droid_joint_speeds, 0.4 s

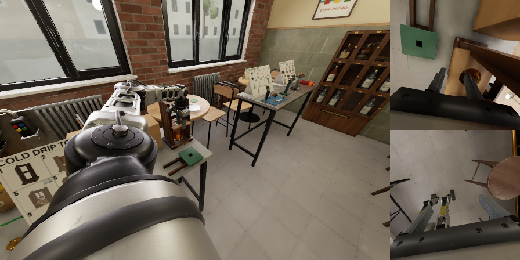R joints -14 120 20 127 115 -76 42, 325 -301 325, 0 0 -100, 0 -100 0, 110. L joints 69 83 -84 56 92 -75 -20, 339 685 162, -1 9 -100, -13 99 9, 44. Torso joints 479. Base. Head 60 35. Camera 84 76 588, 41 71 -58, 87 -50 0

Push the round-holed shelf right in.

[0.00, 0.00, 0.00, 0.00, 0.00, 0.00, 0.00, 0.00, -0.02, 0.15, -0.04, 0.81, -0.99, 0.01, 0.93, 0.60, 0.000, 0.000, 0.000, 0.000, 0.00, 0.00]
